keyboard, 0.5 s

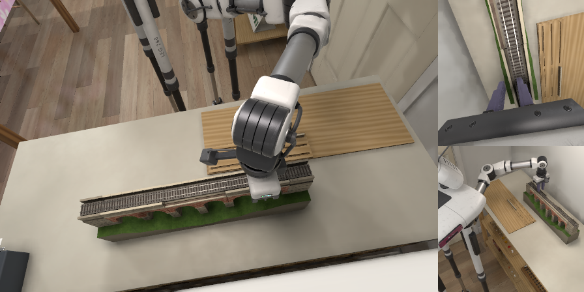R 23 498 172, 0 100 -1, -15 1 99, 25. Base. Camera 670, -10 87 48, 99 12 0

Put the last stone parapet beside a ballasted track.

> d12 r31 w26
